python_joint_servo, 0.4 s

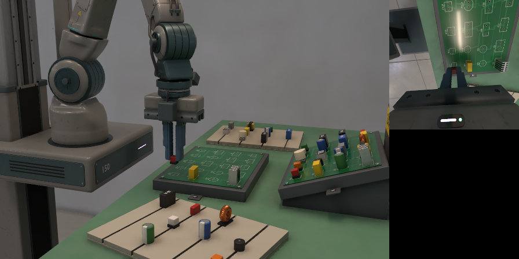R joints -9 16 -39 131 17 38 49, 385 -154 68, 0 0 -100, 100 0 0, 12. Torso joints 440. Camera 699 -937 327, -32 92 -24, 94 33 1
arm.servo_j([-0.160, 0.283, -0.672, 2.280, 0.291, 0.662, 0.850])
arm.gripper.move(0.012)
torso.move(0.440)

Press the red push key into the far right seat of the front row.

arm.servo_j([-0.123, 0.327, -0.636, 2.300, 0.347, 0.606, 0.798])
arm.gripper.move(0.000)
